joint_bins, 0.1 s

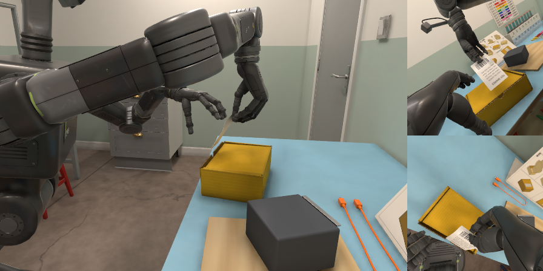R joints 120 26 -92 80 102 -100 86, 528 -100 193, -45 29 -85, 71 -46 -53, 0, tips 15 42 124, 22 52 125, 4 51 125, -13 47 122, -28 49 109. L joints 54 38 -35 127 59 -59 18, 474 34 143, 25 -47 -85, -57 63 -52, 96, tips 15 12 123, 21 -106 124, 3 -106 125, -13 -106 122, -28 -104 102. Torso joints 181. Base. Camera 260 -775 356, 24 93 -29, 97 -25 0

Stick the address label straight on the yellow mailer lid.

128 128 128 128 128 128 128 0 129 129 128 128 128 128 128 128 128 128 128 128 128 128 128 128 128 128 128 128 128 128 255 128 128 128 128 128 128 128 128 128 128 128 128 128 128 128 128 128 128 128
